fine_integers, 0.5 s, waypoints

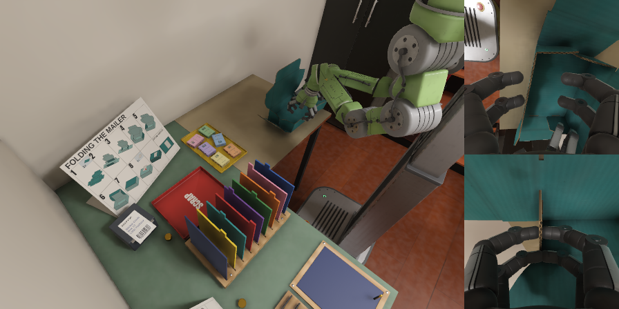R 531 -209 835, 59 -4 -81, 7 100 0, 0, tips 19 -8 130, 18 6 130, -18 6 129, -18 -5 129. L 422 -14 881, 19 -2 -98, 98 11 19, 46, tips 18 31 131, 18 -31 131, -18 -31 131, -18 31 131. Base. Camera 62 930 1680, 42 -50 -76, -76 -64 0
53063,-20899,83545,939,25060,-297,0,1884,-792,13024,1842,604,13035,-1842,555,12915,-1842,-496,12947,42180,-1441,88054,19847,22207,1629,4572,1822,3118,13065,1842,-3054,13069,-1842,-3115,13069,-1842,3098,13087,0,0,0

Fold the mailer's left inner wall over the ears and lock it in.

52896,-20852,82978,933,25162,-303,0,1886,0,12608,1842,-827,12024,-1842,-739,12160,-1842,818,12071,45537,6579,92744,12040,26417,-1080,4591,1824,3169,13091,1842,-3078,13078,-1842,-3137,13073,-1842,3123,13099,16,-1,-2
